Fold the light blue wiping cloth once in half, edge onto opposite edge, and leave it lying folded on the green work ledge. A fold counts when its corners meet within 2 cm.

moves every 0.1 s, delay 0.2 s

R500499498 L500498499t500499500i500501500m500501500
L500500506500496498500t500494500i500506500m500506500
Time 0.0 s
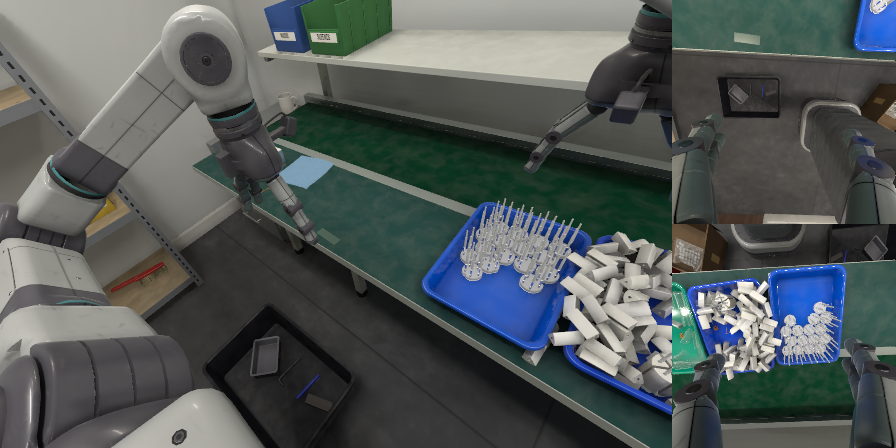C543 R572568327500600500428500569126t500425646i512574647m488574647e592548240 L463574337500600500572500430126t500575645i512426647m488426647e381557319

L499502517501489496500t500488500i500512500m500512500
L498505530501484494500t500488500i500512500m500512500
L498506540501483494500t500490500i500511500m500511500
L498507547501483494500t500493500i500511500m500511500
L498508550501483494500t500495500i500511500m500511500
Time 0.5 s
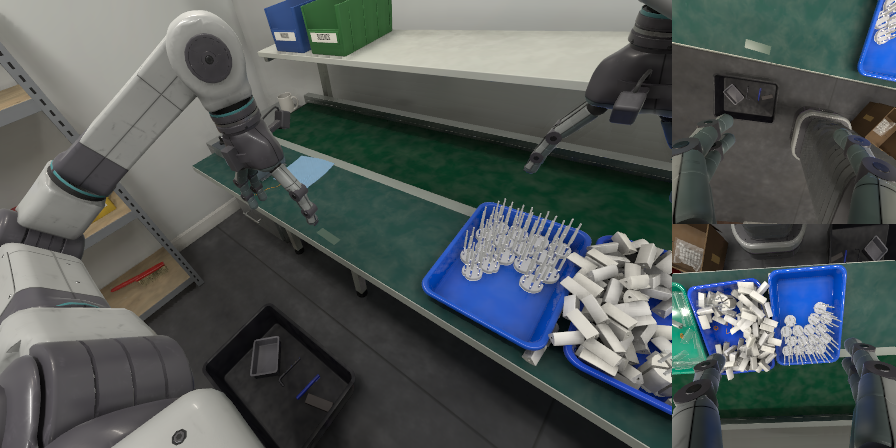C543 R572569327500600500428500570126t500425646i512574647m488574647e592548240 L463576347507600501582495443108t500563646i512438647m488438647e380558318

L498509550501483493500t500495500i500511500m500511500
R500498498 L497509551502483493500t500494500i500511500m500511500
L497510553502482494500t500493500i500511500m500511500
L498510553502482494500t500492500i500510500m500510500
L499511552502482493500t500491500i500505500m500505500
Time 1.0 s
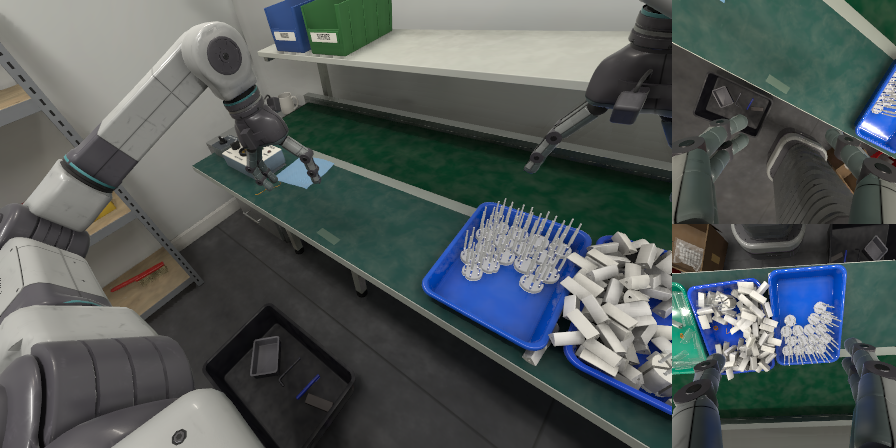C543 R572569327500600500428500570126t500425646i512574647m488574647e592548240 L463581373517598505595485471083t500554646i512454647m488454647e381557319

L499510551502483493500t500491500i500503500m500503500
L498511550501483494500t500491500
L498512550502482494500t500500499i500505499m500505499
L499514550502482494500t500491499i500511499m500511499
L500515549502483493500t500499500i500501500m500501500
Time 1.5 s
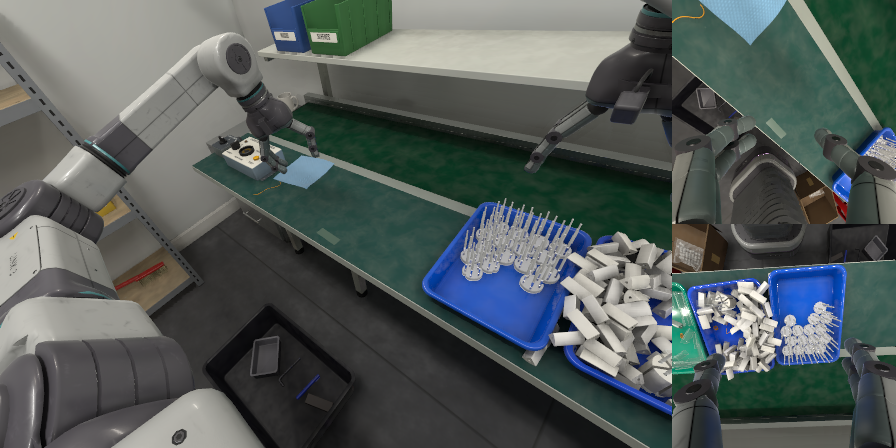C543 R572568327500600500428500570126t500425646i512574647m488574647e592548240 L463588402525596512597474502063t500542646i512461647m488461647e387553325

L500516550502483493500t500497500i500497500m500497500
L500517549502483493500
L500519549502482493500
L500521547502482493500
L500523545502482494500e537492522
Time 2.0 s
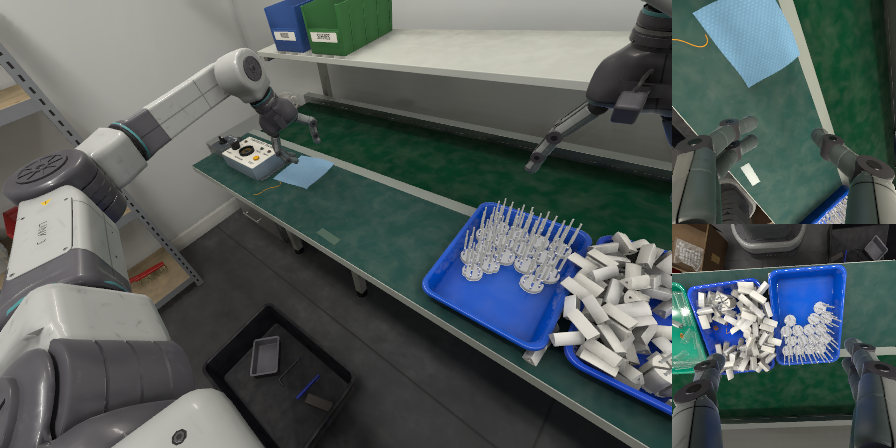C543 R572568327500600500428500570126t500425646i512574647m488574647e592548240 L463598429531593522588463531059t500539646i512463646m488463646e397548333

L501525545501482494500e545494522
L500524542502482493500e545502521
L500527536502482493500e542514518
L500524527502482494500e533516511
L501519517502483494500e522513506
